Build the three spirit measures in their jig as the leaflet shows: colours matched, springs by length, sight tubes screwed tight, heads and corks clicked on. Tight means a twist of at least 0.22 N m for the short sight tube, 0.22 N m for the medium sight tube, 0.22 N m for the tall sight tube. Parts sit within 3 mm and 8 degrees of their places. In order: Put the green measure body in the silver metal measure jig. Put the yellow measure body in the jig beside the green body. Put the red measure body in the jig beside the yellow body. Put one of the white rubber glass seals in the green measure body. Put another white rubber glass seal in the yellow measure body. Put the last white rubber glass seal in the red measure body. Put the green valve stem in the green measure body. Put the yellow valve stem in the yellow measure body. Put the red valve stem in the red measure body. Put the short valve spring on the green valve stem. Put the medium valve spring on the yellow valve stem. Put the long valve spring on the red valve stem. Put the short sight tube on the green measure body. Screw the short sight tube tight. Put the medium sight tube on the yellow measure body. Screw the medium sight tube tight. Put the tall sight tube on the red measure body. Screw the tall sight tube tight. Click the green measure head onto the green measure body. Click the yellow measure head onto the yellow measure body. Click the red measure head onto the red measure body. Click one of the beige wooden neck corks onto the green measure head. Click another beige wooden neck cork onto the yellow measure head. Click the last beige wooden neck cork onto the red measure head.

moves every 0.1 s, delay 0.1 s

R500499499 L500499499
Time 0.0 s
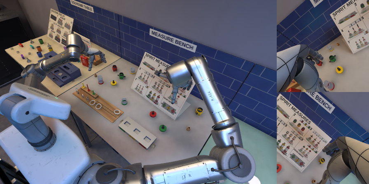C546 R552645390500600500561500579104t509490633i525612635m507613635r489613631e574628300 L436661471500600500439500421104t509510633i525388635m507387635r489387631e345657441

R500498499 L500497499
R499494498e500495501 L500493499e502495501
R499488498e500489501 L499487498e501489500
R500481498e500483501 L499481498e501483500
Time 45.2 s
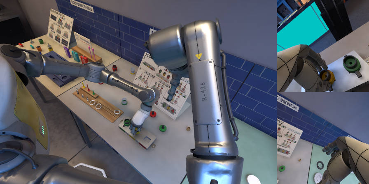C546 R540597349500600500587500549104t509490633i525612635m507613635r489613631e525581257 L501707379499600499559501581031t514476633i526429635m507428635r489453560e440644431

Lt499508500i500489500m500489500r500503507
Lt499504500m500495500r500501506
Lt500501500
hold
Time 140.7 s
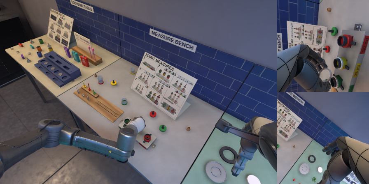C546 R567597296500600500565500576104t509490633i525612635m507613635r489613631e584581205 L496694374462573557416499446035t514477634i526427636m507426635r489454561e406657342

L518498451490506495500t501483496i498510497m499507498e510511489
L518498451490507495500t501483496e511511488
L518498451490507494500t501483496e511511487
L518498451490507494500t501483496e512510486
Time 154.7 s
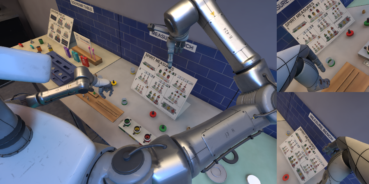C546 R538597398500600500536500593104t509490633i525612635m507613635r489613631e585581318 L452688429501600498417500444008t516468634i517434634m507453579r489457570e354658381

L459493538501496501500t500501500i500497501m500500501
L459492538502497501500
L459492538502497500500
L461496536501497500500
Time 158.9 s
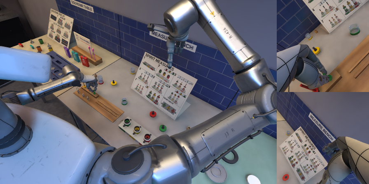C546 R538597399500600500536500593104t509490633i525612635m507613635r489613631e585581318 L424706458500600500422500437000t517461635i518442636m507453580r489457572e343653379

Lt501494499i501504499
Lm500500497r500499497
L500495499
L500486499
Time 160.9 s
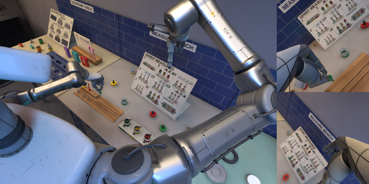C546 R538597398500600500536500593104t509490633i525612635m507613635r489613631e585581318 L442686438501600502422502437000t517460635i518442636m507453576r489456567e346654380

L538491460
L538491460500500499500
L538491460501500499500
L538491460
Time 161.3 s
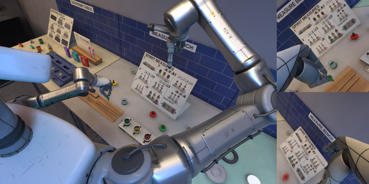C546 R538597399500600500536500593104t509490633i525612635m507613635r489613631e585581318 L458682422503600502423503437000t517460635i518442636m507453576r489456567e357661379

L538491460500501499500
L538491460500501499500
L537493461
L534498464501500499500
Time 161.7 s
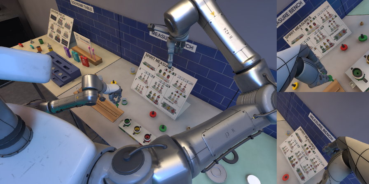C546 R538597398500600500536500593104t509490633i525612635m507613635r489613631e585581318 L474679406504600503422505437000t517460635i518442636m507453576r489456567e373667378

L529505469
L517514480
L506518491
L499513498
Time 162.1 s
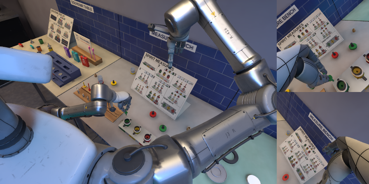C546 R538597398500600500536500593104t509490633i525612635m507613635r489613631e585581318 L486681393505600504423506437000t517460635i518442636m507453576r489456567e385672374

hold
hold
hold
hold
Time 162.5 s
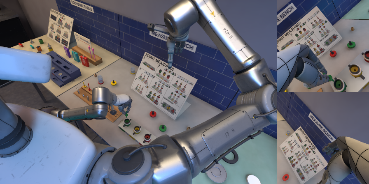C546 R538597399500600500536500593104t509490633i525612635m507613635r489613631e585581318 L486684393505600504422506437000t517460635i518442636m507453576r489456567e384673373

hold
L498499500
hold
L498500500
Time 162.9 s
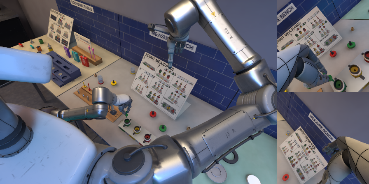C546 R538597398500600500536500593104t509490633i525612635m507613635r489613631e585581318 L486684393505600504422506437000t517460635i518442636m507453576r489456567e384673373

hold
hold
hold
L498508497e495501498
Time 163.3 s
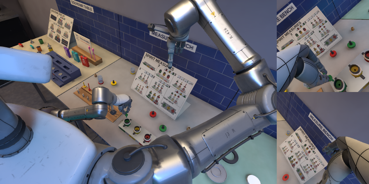C546 R538597398500600500536500593104t509490633i525612635m507613635r489613631e585581318 L486685393505600504422506437000t517460635i518442636m507453576r489456567e384673372

L497517495500500499500e492504494
L497521494e491506490
L497519495e493506490
L499515499e495503494
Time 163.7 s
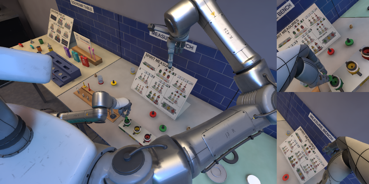C546 R538597398500600500536500593104t509490633i525612635m507613635r489613631e585581318 L485691392505600504422506437000t517460635i518442636m507453576r489456567e381674370

L500510503
L500505503
hold
hold
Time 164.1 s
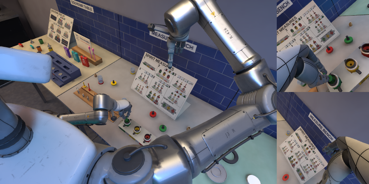C546 R538597398500600500536500593104t509490633i525612635m507613635r489613631e585581318 L486695392505600504422507437000t517460635i518442636m507453576r489456567e380675368

hold
L499502500
L500506501
L500507501
L499504499
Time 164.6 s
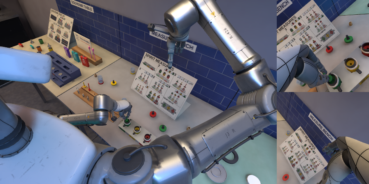C546 R538597398500600500536500593104t509490633i525612635m507613635r489613631e585581318 L486697393505600504422507437000t517460635i518442636m507453576r489456567e380675368

hold
L498500499
hold
hold
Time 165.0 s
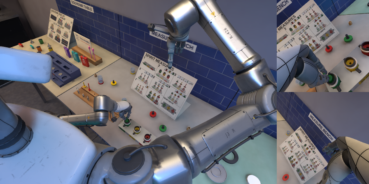C546 R538597398500600500536500593104t509490633i525612635m507613635r489613631e585581318 L486698393506600504422507437000t517460635i518442636m507453576r489456567e379676367

L499504499
L499508499
L499510499
L499509499
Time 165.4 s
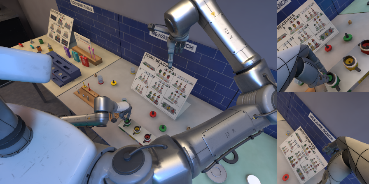C546 R538597398500600500536500593104t509490633i525612635m507613635r489613631e585581318 L486700393506600504422507437000t517460635i518442636m507453576r489456567e379676367

L499506499
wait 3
Lt501498499i500503499
Lt500501500i500501500
Li500499500
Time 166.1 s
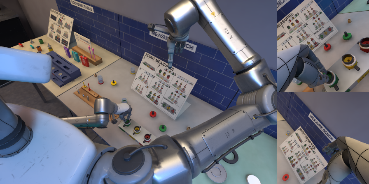C546 R538597398500600500536500593104t509490633i525612635m507613635r489613631e585581318 L486702393506600504422507437000t517460635i518442636m507453576r489456567e378677366

hold
Lt500501500i500499500
Lt500501500i499494501
Lt500504500i499488501
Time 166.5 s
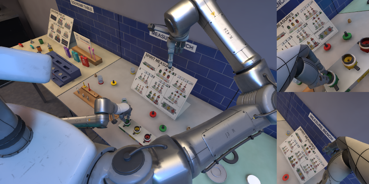C546 R538597398500600500536500593104t509490633i525612635m507613635r489613631e585581318 L486702393506600504422507437000t516462635i518443636m507453576r489456567e378677366

Lt499508499i498484499m500500502r500500502
Li498486498m500500503r500501503
Lt500503499i499494497m500500503
Li499500499r500500502
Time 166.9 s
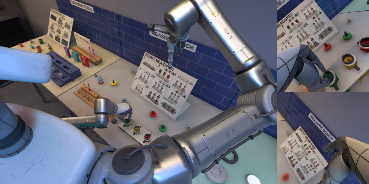C546 R538597398500600500536500593104t509490633i525612635m507613635r489613631e585581318 L486703393506600504422507437011t515469634i517430636m507453578r489456569e378677366

Lt500499500m500500501r500500501
hold
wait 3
L499493500
L499482500
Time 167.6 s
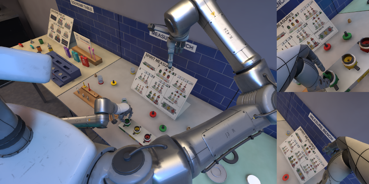C546 R538597398500600500536500593104t509490633i525612635m507613635r489613631e585581318 L486702393506600504422507437011t515469634i516430635m507453580r489457571e378677366

L493473505
L484470514
L473475525e479483520
L464485533499500501500e469481519
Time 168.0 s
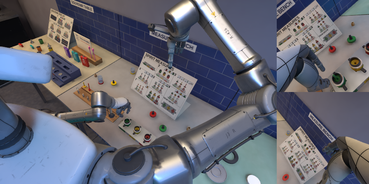C546 R538597398500600500536500593104t509490633i525612635m507613635r489613631e585581318 L482692397506600504422507437011t515469634i516430635m507453580r489457571e377674369

L459492537e464481515
L458495538e463480512
L459495538500500501500
L459495538
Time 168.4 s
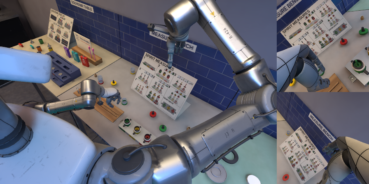C546 R538597399500600500536500593104t509490633i525612635m507613635r489613631e585581318 L466689412505600503422505437011t515469634i516430635m507453580r489457571e363667376

L459495538
L459496538499499501500
L459495538
L459495538
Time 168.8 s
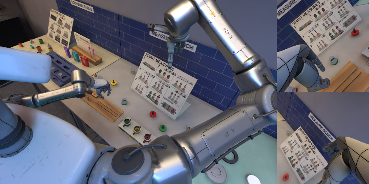C546 R538597398500600500536500593104t509490633i525612635m507613635r489613631e585581318 L450687428503600502423504437011t515469634i516430635m507453580r489457571e349657379

L459495537500500501500
L459495537
L460494538500500501500
L460495538
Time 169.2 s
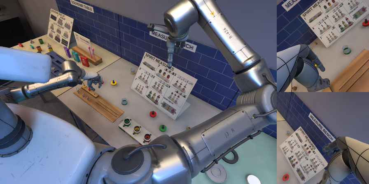C546 R538597399500600500536500593104t509490633i525612635m507613635r489613631e585581318 L433686445502600501422503437011t515469634i516430635m507453580r489457571e339647381

L460495538499500501500
L460495537
L460494537
L460494537
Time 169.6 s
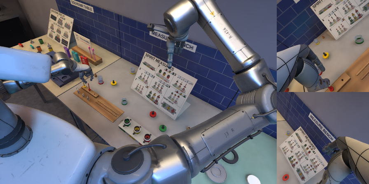C546 R538597399500600500536500593104t509490633i525612635m507613635r489613631e585581318 L417684461501600500422501437011t515469634i516430635m507453580r489457571e333638384

L463500534500499501500
L470510528
L480519517
L492522507
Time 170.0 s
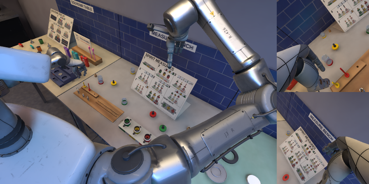C546 R538597399500600500536500593104t509490633i525612635m507613635r489613631e585581318 L402686474501600499423500437011t515469634i516430635m507453580r489457571e333632386

L499517500501500501500
L500508498
hold
hold
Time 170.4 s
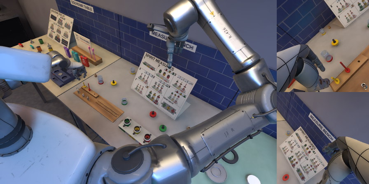C546 R538597399500600500536500593104t509490633i525612635m507613635r489613631e585581318 L401692476500600500423500437011t515469634i516430635m507453580r489457571e334635386

L501499498
hold
hold
L502499498
hold
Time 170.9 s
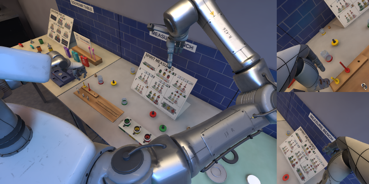C546 R538597399500600500536500593104t509490633i525612635m507613635r489613631e585581318 L401692475500600500423500437011t515469634i516430635m507453580r489457571e334635386

hold
hold
L501507498
L502515497
L502521497
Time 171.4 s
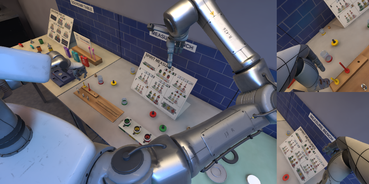C546 R538597399500600500536500593104t509490633i525612635m507613635r489613631e585581318 L402693475500600500423500437011t515469634i516430635m507453580r489457571e335636386

L501521498
L501519498
L500515498
L500508499
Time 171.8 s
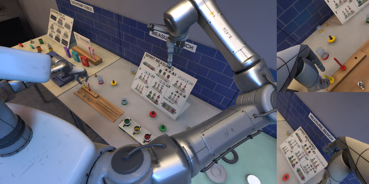C546 R538597399500600500536500593104t509490633i525612635m507613635r489613631e585581318 L403702475500600500423500437011t515469634i516430635m507453580r489457571e337640385

hold
hold
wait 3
L499498499
hold
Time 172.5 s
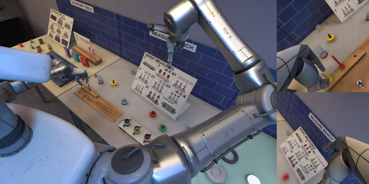C546 R538597399500600500536500593104t509490633i525612635m507613635r489613631e585581318 L403705475500600500423500437011t515469634i516430635m507453580r489457571e338641385

hold
hold
L499499499t500498500i500502500
Lt500496500i500503500
Li500503500
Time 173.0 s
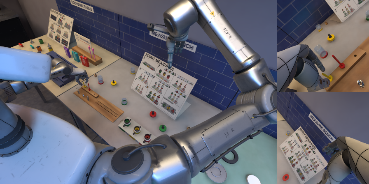C546 R538597399500600500536500593104t509490633i525612635m507613635r489613631e585581318 L402705475500600500423500437010t516468634i516431635m507453580r489457571e338641385

Lt500496500i500504500
Lt500496500
Li500504500
Lt500496500i500504500
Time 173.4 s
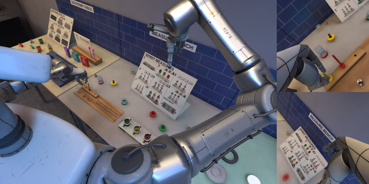C546 R538597399500600500536500593104t509490633i525612635m507613635r489613631e585581318 L402705475500600500423500437003t516463634i517435635m507453580r489457571e338641385

Lt501496500i501504500
Li501504500
L500497499t501496500i501504500
L500488499t500501500i500501500
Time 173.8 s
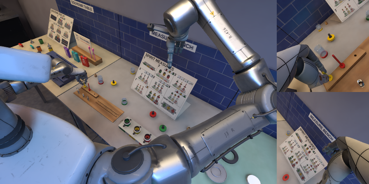C546 R538597399500600500536500593104t509490633i525612635m507613635r489613631e585581318 L402705475500600500423500437000t517459634i518439636m507453580r489457571e338641385

L500479499t500498499i500502499m500500499r500500499
L500474499t500497499m500500497r500500497
L500477499t500495499i500503499
L501485498m500500497r500499498
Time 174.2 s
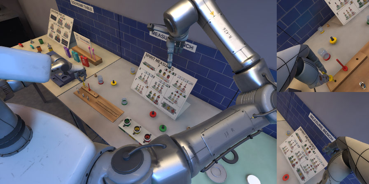C546 R538597399500600500536500593104t509490633i525612635m507613635r489613631e585581318 L402697475500600500423500437000t517459634i518440635m507453578r489457569e336638385

L500494499r500499498
Lt500497499i501504499
Lt500497499
L501497498
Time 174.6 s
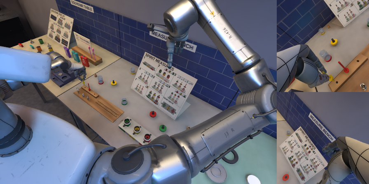C546 R538597399500600500536500593104t509490633i525612635m507613635r489613631e585581318 L402695475500600500423500437000t517459634i518440636m507453576r489456567e335636386

L505488499
L512479501
L529478504
L545483507
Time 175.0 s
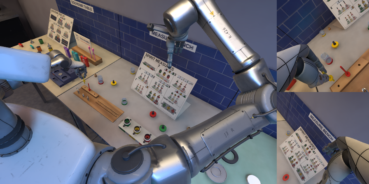C546 R538597399500600500536500593104t509490633i525612635m507613635r489613631e585581318 L405689476500600500423500437000t517459634i518440636m507453576r489456567e335635387

L555488509500500499500
L558489509
L558490505
L557490499
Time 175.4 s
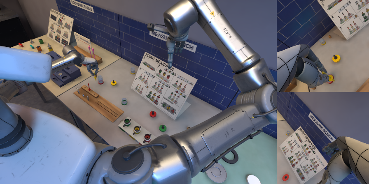C546 R538597399500600500536500593104t509490633i525612635m507613635r489613631e585581318 L428685479501600499423500437000t517459634i518440636m507453576r489456567e349636395

L555490489501500499500
L553490478
L546493466
L540494458501501499500
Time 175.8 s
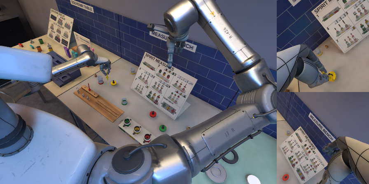C546 R538597399500600500536500593104t509490633i525612635m507613635r489613631e585581318 L450681474502600500423501437000t517459634i518440636m507453576r489456567e363639399

L533495452e506513493
L528496448
L526496447500500499500
L526496446
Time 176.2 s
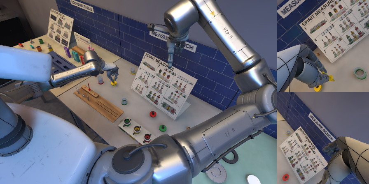C546 R538597398500600500536500593104t509490633i525612635m507613635r489613631e585581318 L464679454503600501422503437000t517459634i518440636m507453576r489456567e366644396

L526497447
L527497447
L526496447
L526495447500500499500
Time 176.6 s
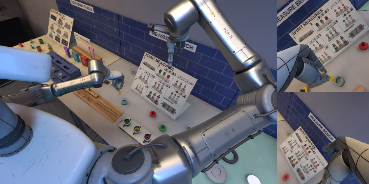C546 R538597398500600500536500593104t509490633i525612635m507613635r489613631e585581318 L475678432503600501423503437000t517459634i518440636m507453576r489456567e370652392

L526496447
L526497447
L526496447500501500500
L526496447
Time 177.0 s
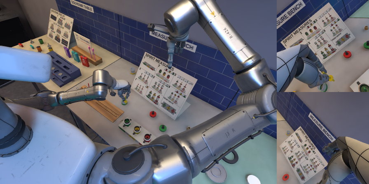C546 R538597398500600500536500593104t509490633i525612635m507613635r489613631e585581318 L485677410505600502423505437000t517459634i518440636m507453576r489456567e379659388

L526496447e534510491
L526497447e535510490
L524501451500500499500e532510487
L520507457
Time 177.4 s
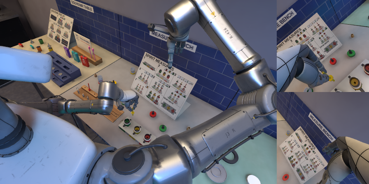C546 R538597398500600500536500593104t509490633i525612635m507613635r489613631e585581318 L496676389505600502422505437000t517459634i518440636m507453576r489456567e393664383

L512515473
L504520488
L499515498
hold
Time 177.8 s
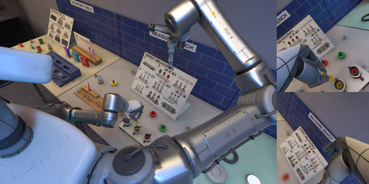C546 R538597398500600500536500593104t509490633i525612635m507613635r489613631e585581318 L501682379505600502423505437000t517459634i518440635m507453576r489456567e399669377

hold
hold
hold
hold
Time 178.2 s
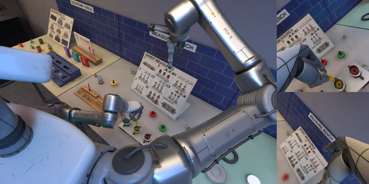C546 R538597398500600500536500593104t509490633i525612635m507613635r489613631e585581318 L501683380505600502422505437000t517459634i518440635m507453576r489456567e398669377

hold
L498499500
L498499500
hold
hold
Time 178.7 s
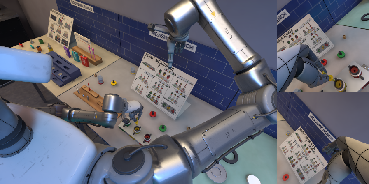C546 R538597398500600500536500593104t509490633i525612635m507613635r489613631e585581318 L501683380505600502422505437000t517459634i518440635m507453576r489456567e398669377

L498509497
L498518495501500500500
L497522495
L497519496501500499500
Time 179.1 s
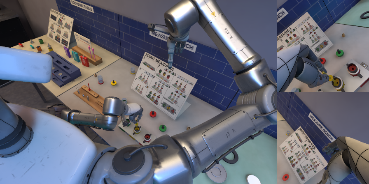C546 R538597398500600500536500593104t509490633i525612635m507613635r489613631e585581318 L501688379505600503422506437000t517459634i518440636m507453576r489456567e397670375

L499515499501500499500
L500511502
hold
L499501501
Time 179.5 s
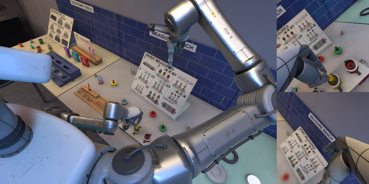C546 R538597398500600500536500593104t509490633i525612635m507613635r489613631e585581318 L501694379506600503422506437000t517459634i518440635m507453576r489456567e395672373

hold
hold
L499502501
L499505502
L499505501
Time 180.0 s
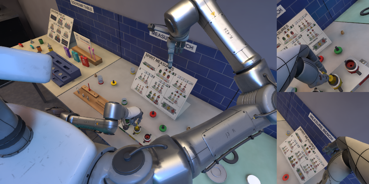C546 R538597398500600500536500593104t509490633i525612635m507613635r489613631e585581318 L501694379506600503422507437000t517459634i518440635m507453576r489456567e394673372

L499504500
L499502499
hold
hold
